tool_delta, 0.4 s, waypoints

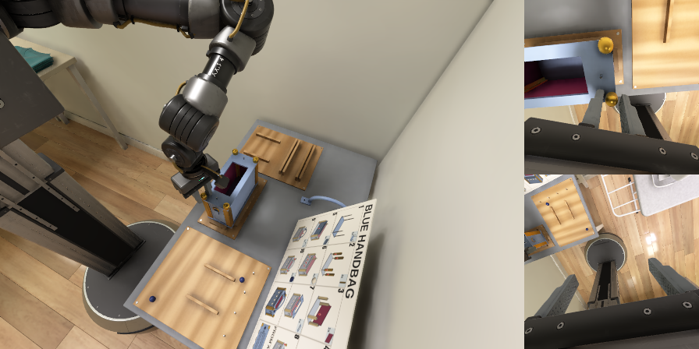R -399 219 3, 0 100 0, -53 0 -85, 110. L -152 586 339, 0 100 0, -69 0 -72, 25. Camera 735, 2 82 57, 100 -2 0

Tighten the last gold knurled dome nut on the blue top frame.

R499499501 L499499500500500581481
